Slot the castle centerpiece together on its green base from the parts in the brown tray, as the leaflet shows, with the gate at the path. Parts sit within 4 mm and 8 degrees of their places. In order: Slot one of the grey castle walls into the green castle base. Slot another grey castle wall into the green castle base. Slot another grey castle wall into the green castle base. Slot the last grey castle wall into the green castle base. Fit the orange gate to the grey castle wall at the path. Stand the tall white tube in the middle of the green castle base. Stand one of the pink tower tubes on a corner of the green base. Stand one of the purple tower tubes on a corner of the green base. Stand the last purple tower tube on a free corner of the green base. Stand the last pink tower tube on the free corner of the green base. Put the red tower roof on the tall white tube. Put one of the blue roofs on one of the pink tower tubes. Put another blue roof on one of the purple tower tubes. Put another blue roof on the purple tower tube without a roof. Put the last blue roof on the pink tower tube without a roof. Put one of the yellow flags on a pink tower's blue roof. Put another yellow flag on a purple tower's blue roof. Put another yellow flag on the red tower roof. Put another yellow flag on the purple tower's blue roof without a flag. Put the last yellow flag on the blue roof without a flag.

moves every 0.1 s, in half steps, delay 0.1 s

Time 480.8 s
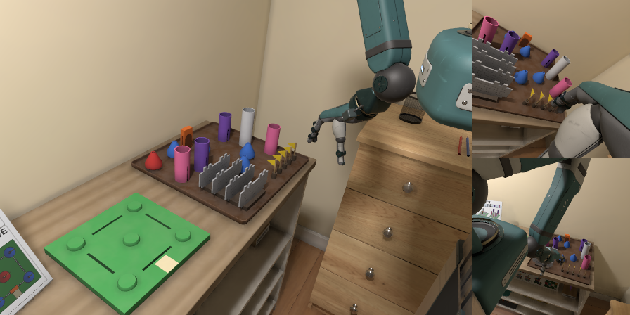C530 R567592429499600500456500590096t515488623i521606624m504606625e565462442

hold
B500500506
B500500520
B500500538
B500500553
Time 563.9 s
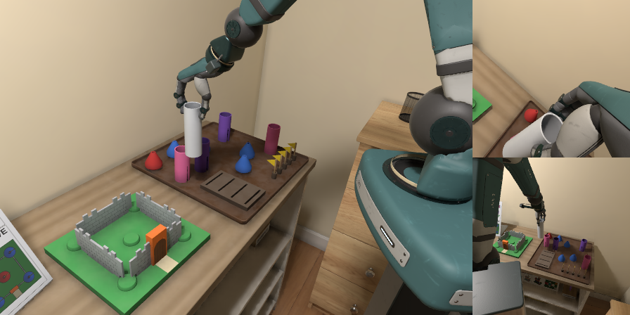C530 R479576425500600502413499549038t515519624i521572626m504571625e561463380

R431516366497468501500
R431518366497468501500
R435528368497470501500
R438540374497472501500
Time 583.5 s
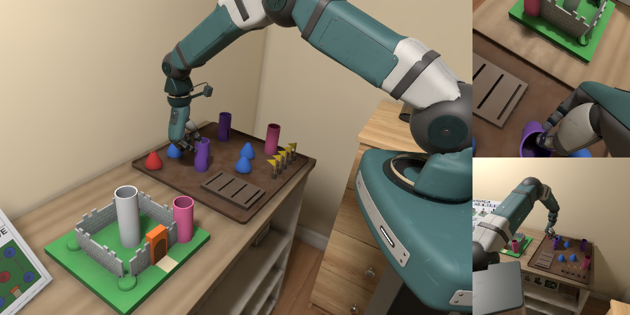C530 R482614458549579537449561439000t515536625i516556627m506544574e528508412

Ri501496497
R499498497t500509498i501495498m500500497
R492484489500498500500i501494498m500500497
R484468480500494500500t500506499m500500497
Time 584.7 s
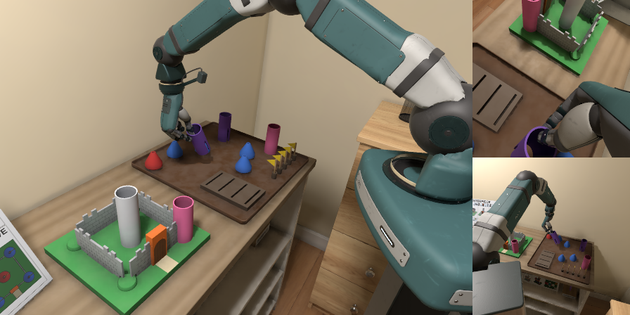C530 R478604453547579540451561437000t515539625i517552626m507544568e528503408

R466474457514548516500
R462472452514556521500
R459470449513562527500
R457472445509564530500
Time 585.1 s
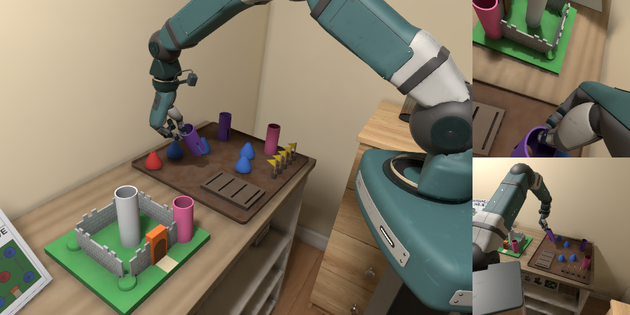C530 R471599443550582529425557466000t515539625i517552626m507544568e530493400

R456472442505566532500t501505498i501494498
R456474442499566536500t501506498i501493498
R459476442495566538500m500500499
R459476442491566538500
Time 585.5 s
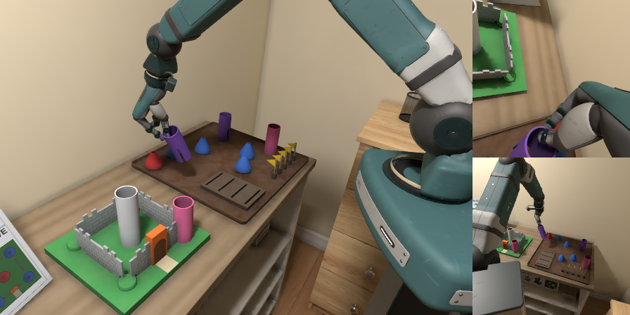C530 R462594433541591513409540503000t515540625i517552626m507544568e533486394

R460476443486562540500
R462478444483560541500
R465486447481554540500
R470498454479546534500
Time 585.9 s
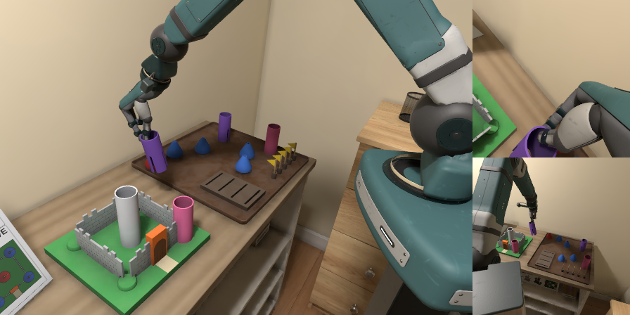C530 R453590420514599491411516543000t515539625i517552626m507544567e537479387

R476514464483534527500
R484524475488522518500
R492520485493512510500i501494498
Rt501505499i501495499
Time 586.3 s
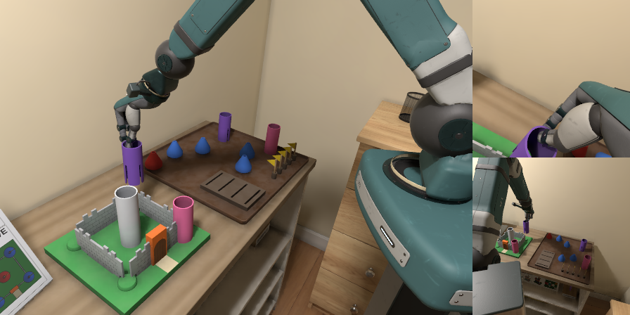C530 R447592412489597478424506564000t515539625i517552626m507544567e536479385

Rm500500501
Ri500494498
R500502500
R500510500
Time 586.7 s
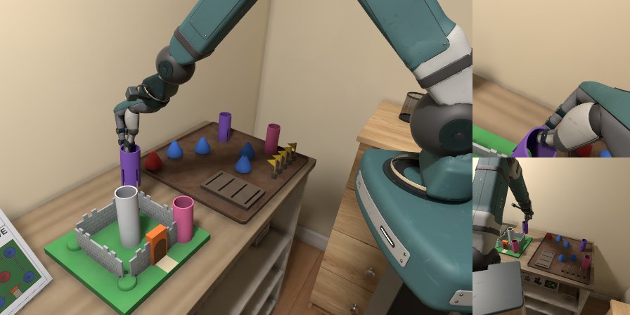C530 R447593412488597478424506565000t515538625i517551625m507544568e536479385

R502520501499498497500
R502524501
R500522500
R501522498500500500500
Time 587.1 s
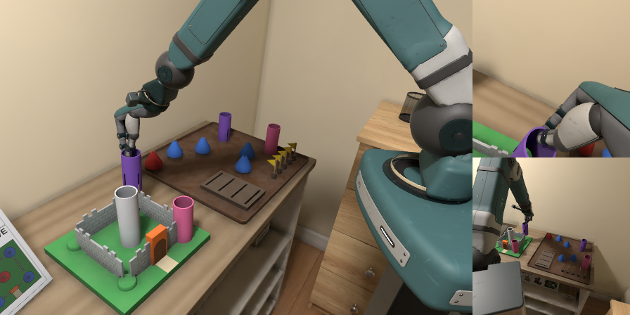C530 R447596412490597478424507565000t515538625i517551625m507544568e534481385

R501526498i501497499
R499532497
R496536498
R499538497
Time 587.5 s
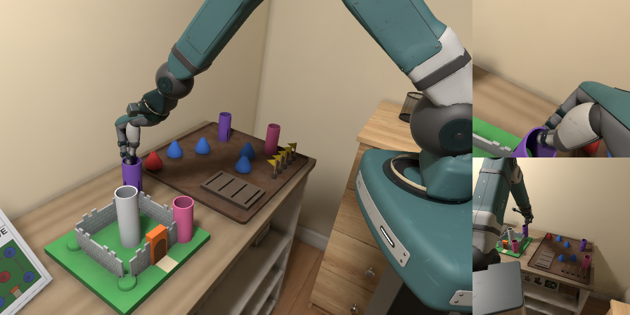C530 R447602411490597477424507564000t515538625i517551625m507544568e531484386

R499534497
R501530498
R500524500
R500514500
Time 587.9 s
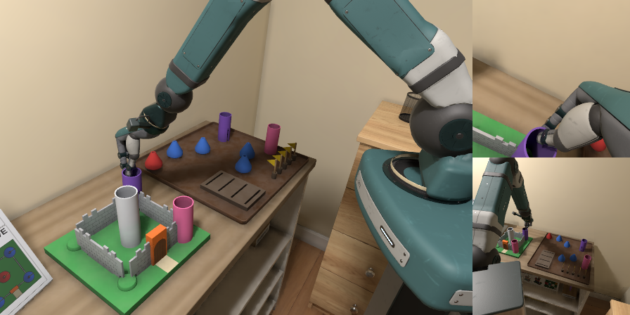C530 R447609411490597477424507564000t515538625i517551625m507544568e528488387

hold
hold
Rt501503499i500498500
Rt500499500i500501500
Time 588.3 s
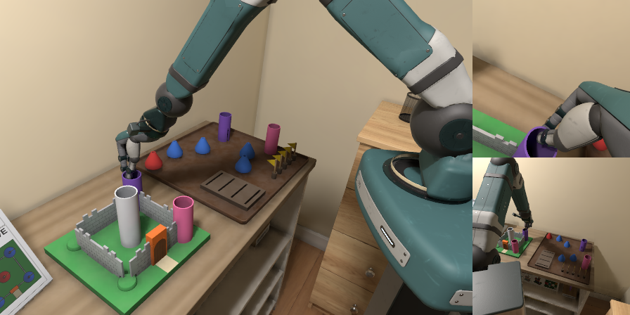C530 R446610411489597477424507564000t515538625i517551625m507544568e527489388

Rt500498500i500502501
Rt500496500i500503501
Rt500490499i499511500m500500502
Ri498512499m500500504
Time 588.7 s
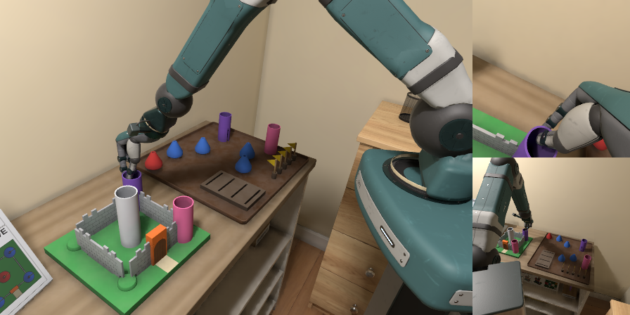C530 R447611411490597477424507564000t515535625i517554626m507544568e527489388

R500500500t500495499i498509499m500500505
Rt500499500m500500502
Rm500500502
hold
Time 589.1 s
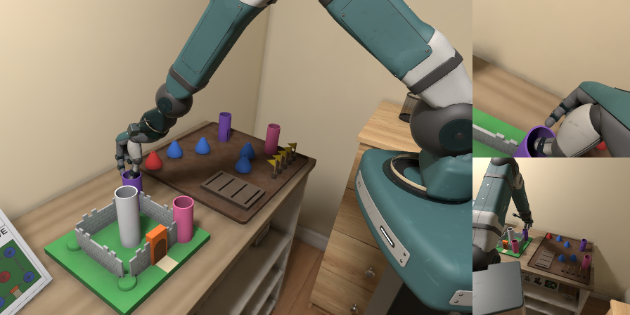C530 R447611411490597477424507564010t515529624i515564625m507544573e527489388

Rm500500502
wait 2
R500480500
R503460504501498498500
R508444518505496496500
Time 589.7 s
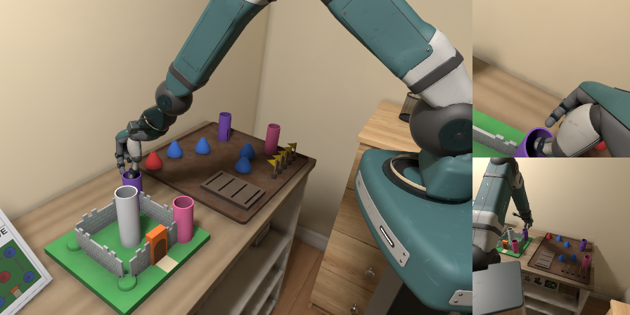C530 R447607411490597478424507564010t515529625i515565626m507544574e529487387

R518442539508492493500
R533452574515488485500
R547468604518482478500
R553478621520476475500
